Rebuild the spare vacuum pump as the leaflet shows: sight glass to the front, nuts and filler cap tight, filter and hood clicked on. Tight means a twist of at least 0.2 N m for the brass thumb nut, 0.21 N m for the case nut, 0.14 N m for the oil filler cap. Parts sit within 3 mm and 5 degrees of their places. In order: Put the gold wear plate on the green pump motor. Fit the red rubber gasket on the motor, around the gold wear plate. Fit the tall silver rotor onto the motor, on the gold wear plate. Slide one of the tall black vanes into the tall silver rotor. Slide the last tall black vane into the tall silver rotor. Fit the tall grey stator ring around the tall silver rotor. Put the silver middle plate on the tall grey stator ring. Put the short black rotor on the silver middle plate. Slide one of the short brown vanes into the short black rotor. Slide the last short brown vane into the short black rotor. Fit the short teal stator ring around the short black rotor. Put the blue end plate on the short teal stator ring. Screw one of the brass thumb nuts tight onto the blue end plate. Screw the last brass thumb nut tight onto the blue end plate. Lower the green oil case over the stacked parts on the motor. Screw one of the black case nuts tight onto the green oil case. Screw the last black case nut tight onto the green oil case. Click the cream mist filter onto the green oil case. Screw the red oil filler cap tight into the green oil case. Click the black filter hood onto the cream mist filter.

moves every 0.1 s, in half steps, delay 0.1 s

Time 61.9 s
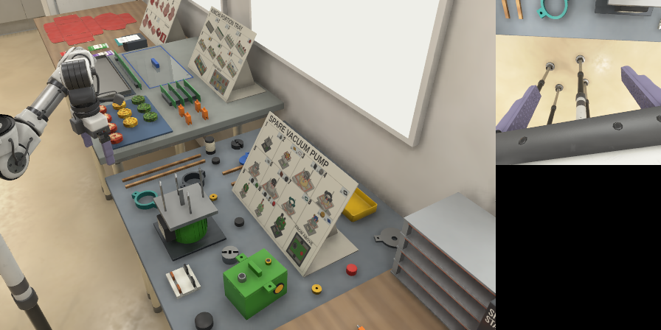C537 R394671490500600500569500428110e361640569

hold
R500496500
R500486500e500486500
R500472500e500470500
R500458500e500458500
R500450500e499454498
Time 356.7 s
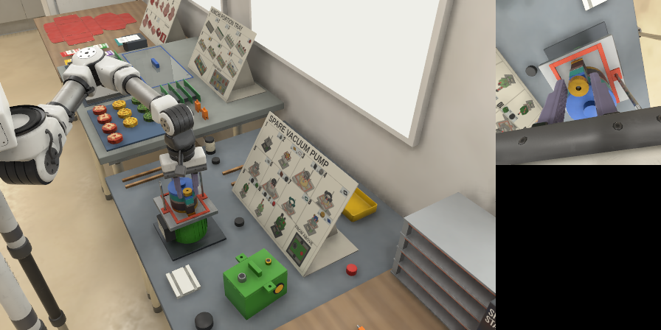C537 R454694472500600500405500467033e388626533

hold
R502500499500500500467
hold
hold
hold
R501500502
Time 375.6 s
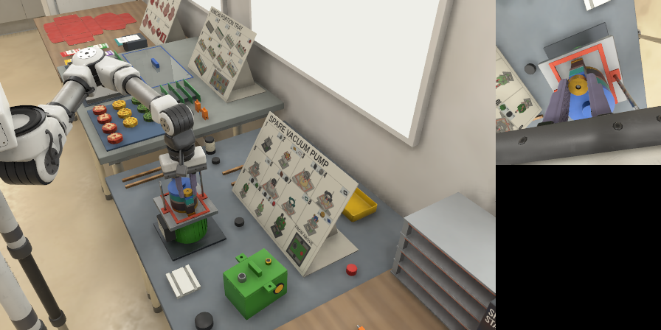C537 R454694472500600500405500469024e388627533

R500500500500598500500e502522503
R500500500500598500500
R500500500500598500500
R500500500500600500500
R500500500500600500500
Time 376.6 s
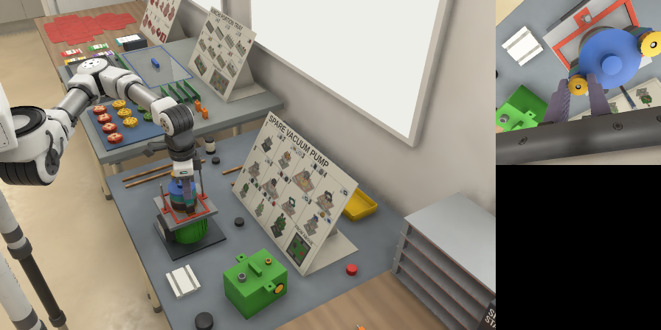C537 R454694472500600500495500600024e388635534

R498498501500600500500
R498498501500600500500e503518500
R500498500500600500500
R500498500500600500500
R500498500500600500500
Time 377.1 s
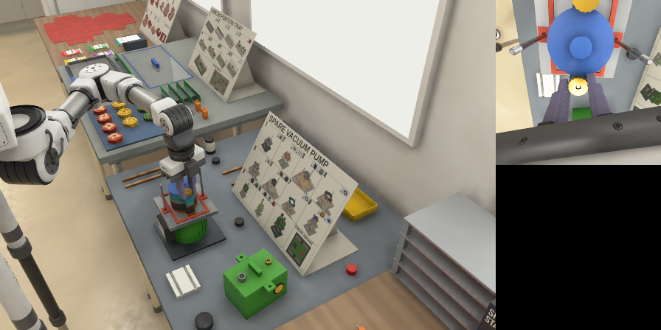C537 R454694472500600500576500565024e389639534

R501498502500602500500
R501500502500600500500
R501500502500600500500e503514500
R501500502500600500500
R500500500500600500500
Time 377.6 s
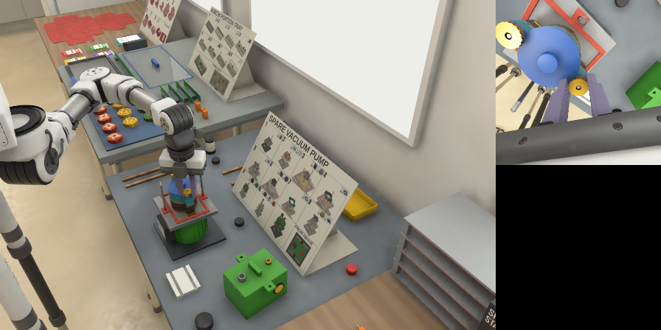C537 R454693472500600500597500477024e389642535

R500500500500600500500
R499502498500594500500
R499502498500558500500
R498502501501522502500
hold
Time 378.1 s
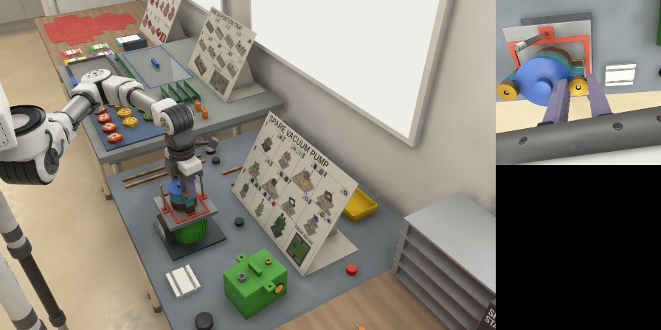C537 R454693472500600500559500419024e389643534

hold
R500500500500534500500e500510500
R500500500500568500500
R498502501500582500500
R498502501500578500500
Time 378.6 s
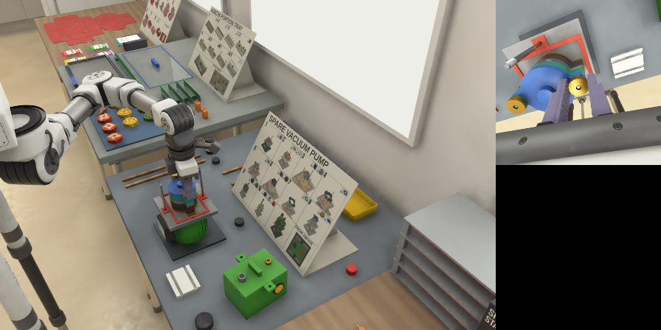C537 R454693472500600500529500404025e389645534

R498500501500548500500
hold
hold
hold
R500500500502502499514
R500500500502500499509
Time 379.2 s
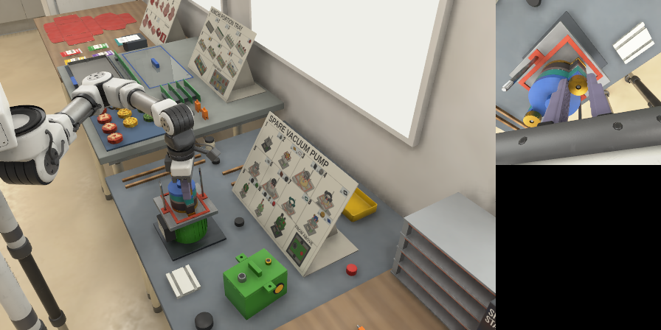C537 R454693472500600500501500400024e389645534

R501500502500500500500
hold
R500500500
hold
hold
hold
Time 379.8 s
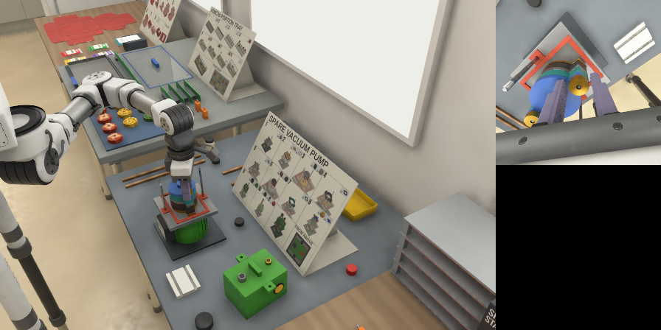C537 R454693472500600500500500400033e389645534

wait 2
R500484500
R500464500
R499440498e503450498
R504426495500498500500e505424494
R518440480500486500500
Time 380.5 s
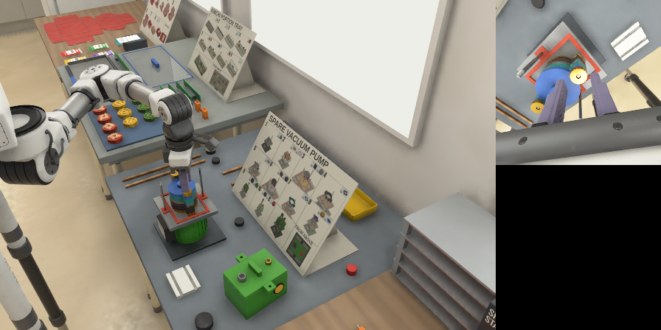C537 R454684472500600500501500400033e390640534

R532468465500474500500
R537490462500466500500
R533502467500462500500
R528504470500462500500
R526504471500462500500
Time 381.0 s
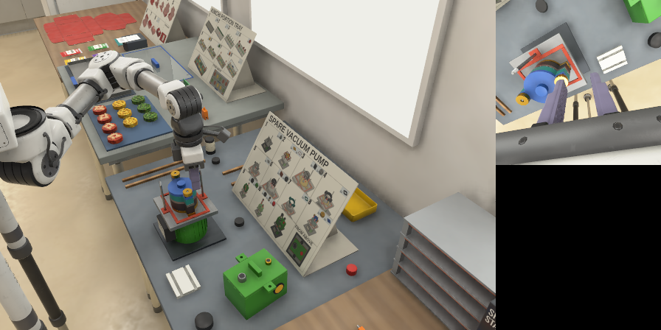C537 R462678463500600500528500404033e400628530

R526506471500462500500
R524506475500462500500
R523504477499462498500
R523504477499462498500
R522506479500462500500
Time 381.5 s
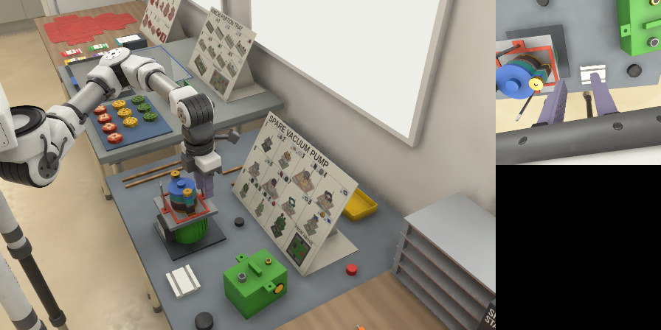C537 R468679456500600500560500420033e410625526

R521506478500464500500
R521504478500464500500
R521504478500462500500
R518504477499462498500e527506486
R519504479499462498500
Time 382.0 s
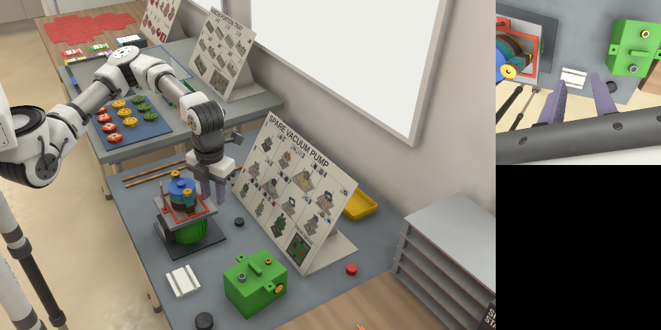C537 R474681450499600500584501446033e417622521

R521504478500462500500
R521504478500462500500
R521504478502462499500
R522504479502462499500
R522502479500462500500
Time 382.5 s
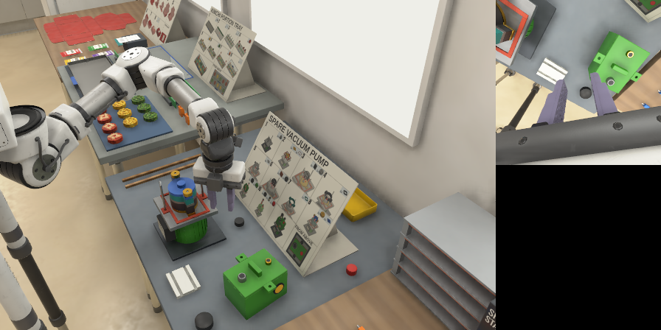C537 R480682444500600501598500480033e424621516

R521502478500462500500
R523504477499464498500
R523506477499464498500
R523504477500462500500
R524504475500462500500
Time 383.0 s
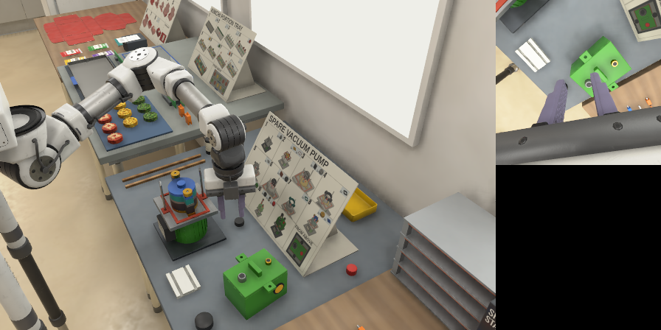C537 R486683438500600500599500515033e431619511

R525506473500462500500
R526506471500462500500
R527510469500462500500
R528520468500464500500
R533542467500472497500
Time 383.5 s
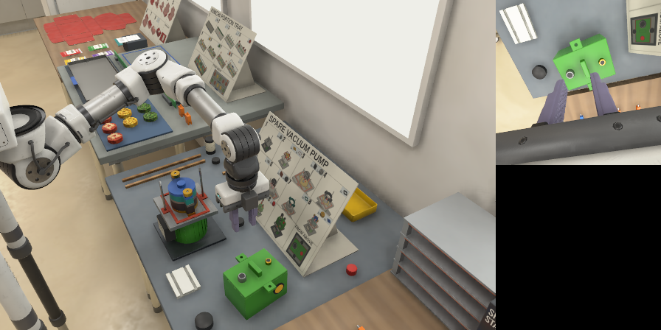C537 R493685430499600500587500549033e438618503

R532562470500480497500
R519576479500490500500
R506580491
R500566500
R498544501
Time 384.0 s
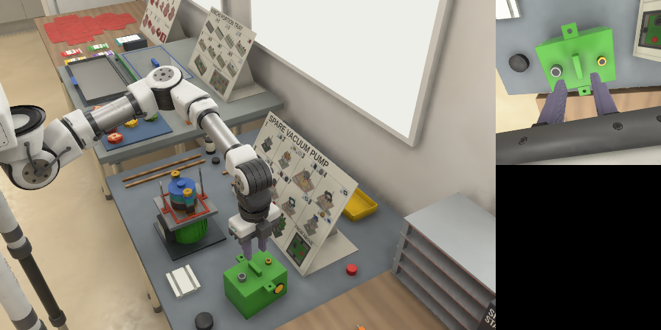C537 R498703425499600501580500560033e446626496

R500522500
hold
hold
hold
R498510501500500500490
R498522501
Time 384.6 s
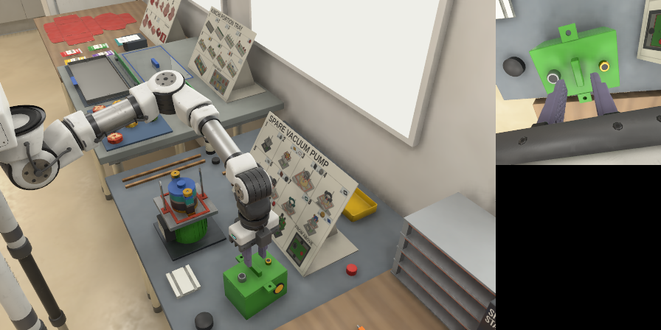C537 R498707425500600500580500560033e446629496

R500528500
R502528499499500498500
R499522498
R498516501
R500512500
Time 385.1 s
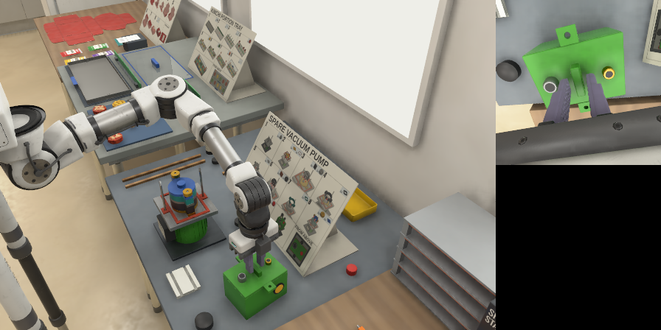C537 R498714425500600500580500560023e447632496

R500512500
R500512500
R500512500
hold
hold
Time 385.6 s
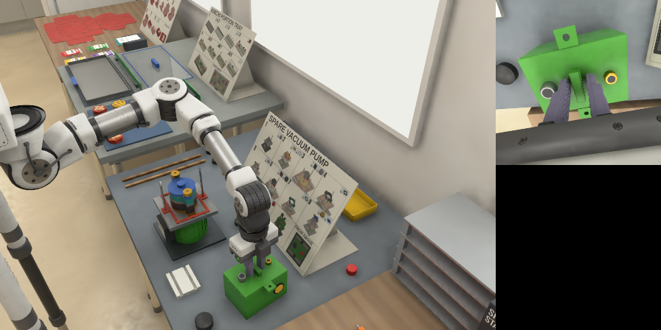C537 R498717425500600500580500560023e447634496

hold
R500500500500500500477
hold
hold
hold
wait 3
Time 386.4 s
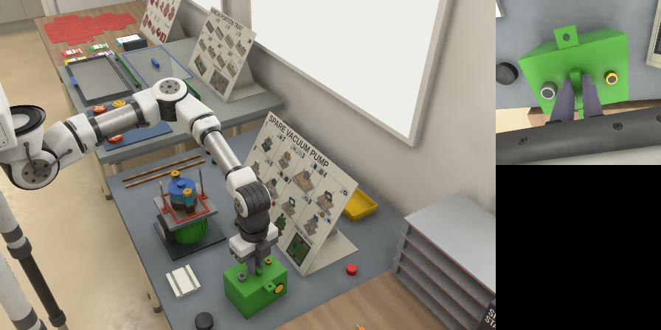C537 R498717425500600500580500560012e447634496

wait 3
R500492503
R500482503
R500472500
R499468498
R499466498
R500470500
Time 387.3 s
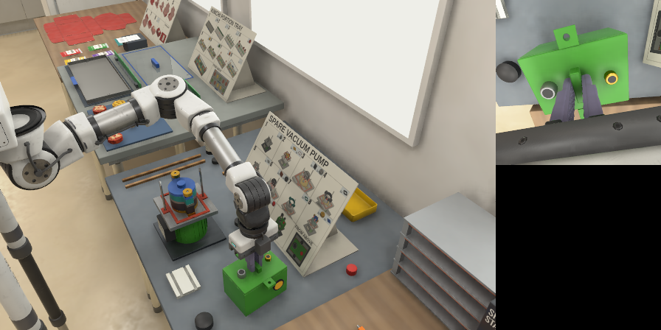C537 R497713425500600500580500560012e447632496

R500482500
hold
hold
R502480499500502500500
R502460499500504500500
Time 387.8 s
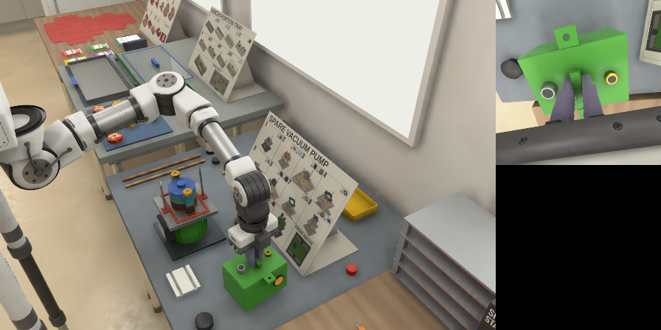C537 R498710425500600500580500560012e446630497

R500436500500510500500
R498418501500516500500
R502402499499522498500
R503396500502524499500
R500396500502526499500
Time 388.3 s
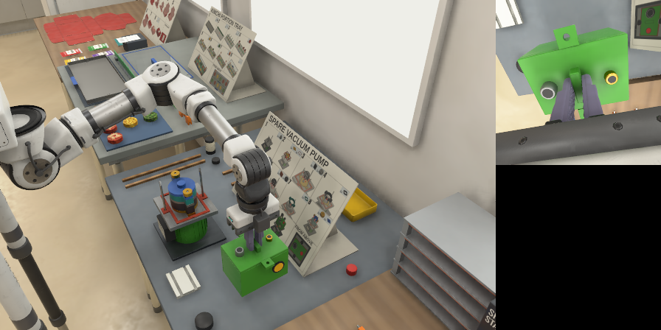C537 R498692425500600500587500550012e444622497

R494400499500526500500
R489402508500524500500
R482404520500522500500
R471412535500522500500
R459426546500524500500
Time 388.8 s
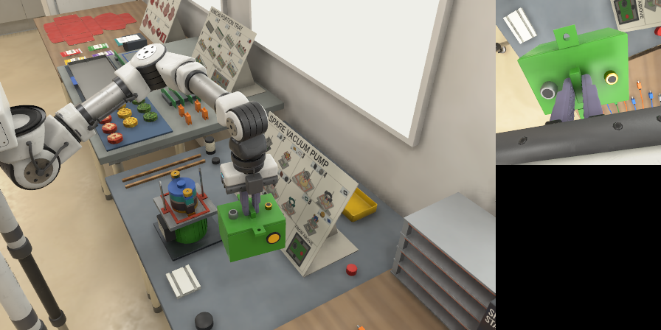C537 R496666427500600500596500528012e439611498

R454446552500528500500
R454466552500532500500
R457480550500534500500
R459488546501534502500
R461492542501534502500
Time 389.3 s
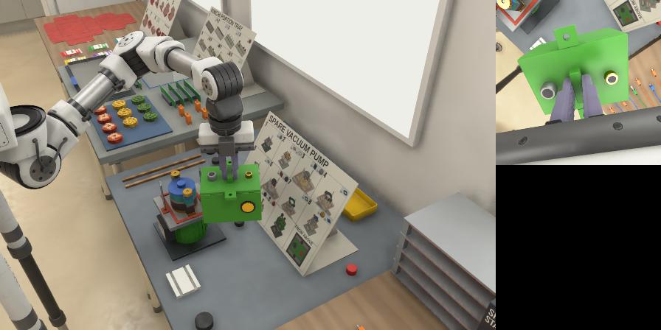C537 R484653440501600500600499500012e427608509

R463494541500534500500
R465496540500534500500
R466496539500534500500
R466496539500534500500
R465496540501532502500
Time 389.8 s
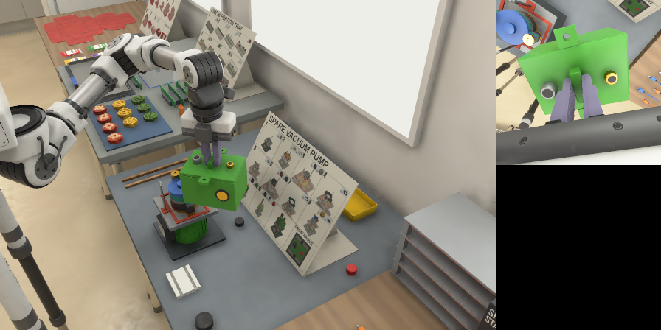C537 R474652451501600500595499468012e417613519

R467496540501532502500e459512525
R469498539500534500500e450500523
R465498540500534500500e447500523
R462494539500534500500e443494521
R460494541500534500500e440492518
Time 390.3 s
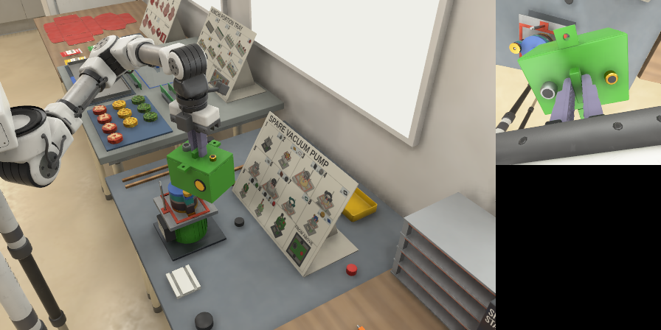C537 R465653462500600500580500440012e405616526

R462494544501534502500e441500517
R458494547501534502500e433496516
R454494550500532500500e424496514
R456496548500526500500e425494512
R463504541500520500500e433494506
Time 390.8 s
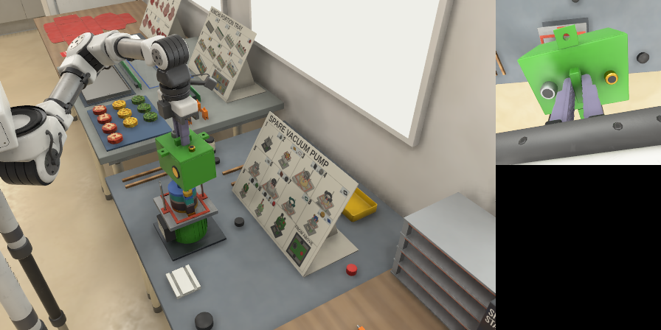C537 R454652475500600500556500417012e387616531

R476514529500512500500
R486522515
R495522506501502502500
R498516501e496504501
R499506498500500500500
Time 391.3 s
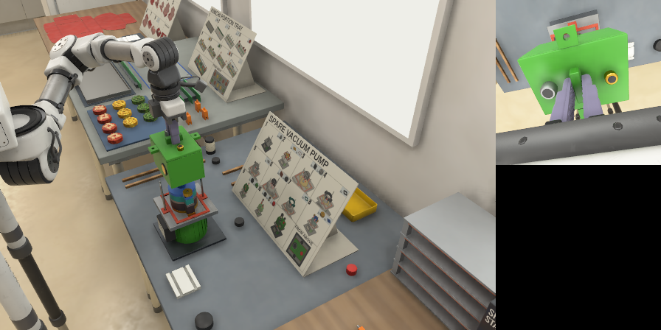C537 R448657482500600500547500412012e376618532

hold
R500496500
hold
hold
R501500502
R501506502
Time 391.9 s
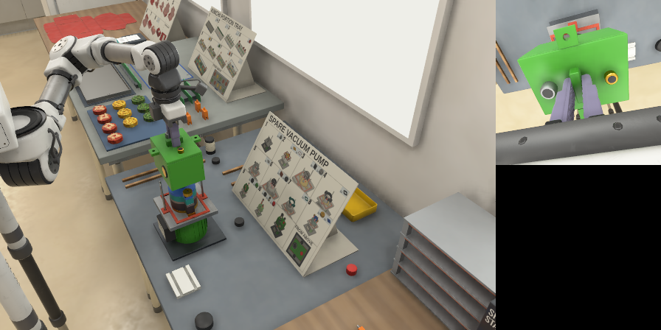C537 R448658481500600500547500412012e376618532

R501512502
R498516501
R500516500
R499516498498500501500
R499514498
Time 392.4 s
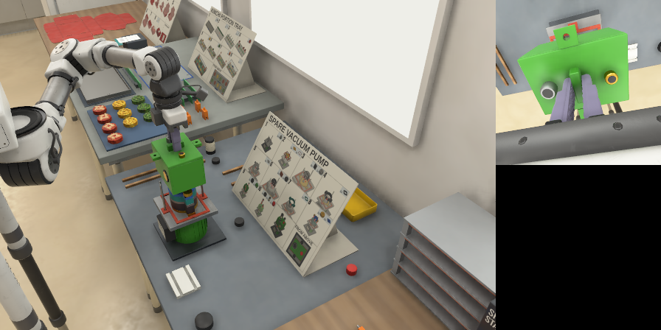C537 R448663482500600500548500412012e376621533

R500510500
hold
R500498500
hold
hold
R500498500
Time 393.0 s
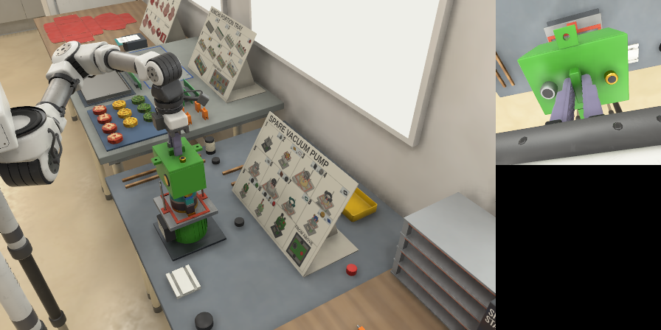C537 R449666482500600500547500412012e376622533

R498502501
R497508500
R499510498
R502512499
R502514499
